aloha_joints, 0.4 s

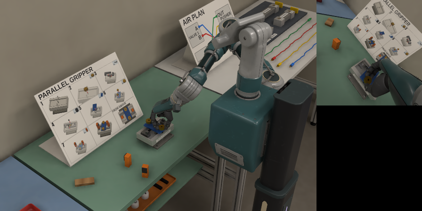R joints 102 40 -114 138 44 -68 91, 405 -21 75, -1 0 -100, 94 34 -1, 16, tips 11 31 124, 24 62 125, 5 63 125, -10 40 61, -21 40 55. Torso joints 625. Base. Camera -443 1046 1162, 51 -63 -59, -78 -63 0
[1.772, 0.703, -1.998, 2.407, 0.775, -1.193, 1.582, 0.16, 0.011, 0.031, 0.124, 0.024, 0.062, 0.125, 0.005, 0.063, 0.125, -0.010, 0.040, 0.061, -0.021, 0.040, 0.055, 0.625, 0.000, 0.000, 0.000]

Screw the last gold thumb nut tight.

[1.693, 0.485, -1.884, 2.341, 0.935, -1.676, 2.160, 0.00, 0.021, 0.061, 0.111, 0.022, 0.049, 0.120, 0.005, 0.046, 0.118, -0.010, 0.040, 0.058, -0.021, 0.041, 0.052, 0.624, 0.000, 0.000, 0.000]
